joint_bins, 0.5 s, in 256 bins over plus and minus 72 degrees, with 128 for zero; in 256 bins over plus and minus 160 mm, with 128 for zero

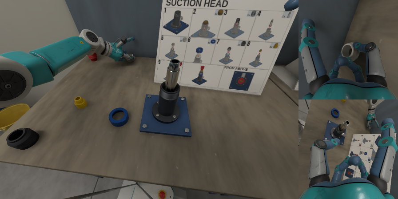R joints 71 74 -67 135 90 -40 91, 363 -111 285, 18 69 -71, 97 -25 0, 56, tips 0 -35 123, 87 0 115, 0 34 123, 17 0 79. L joints 32 16 2 55 -124 40 -140, 665 282 28, 74 -40 -54, -46 -89 2, 33, tips 0 24 123, 88 0 115, 0 -22 125, 17 0 79. Torso joints 491. Base. Head 16 48. Camera 152 22 302, 64 18 -74, 27 -96 0

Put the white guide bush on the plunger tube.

128 128 128 128 128 128 128 112 128 128 128 128 128 128 128 128 128 128 128 128 127 129 129 141 119 137 141 36 128 128 128 128 128 128 128 128 128 128 128 128 128 128 128 128 128 128
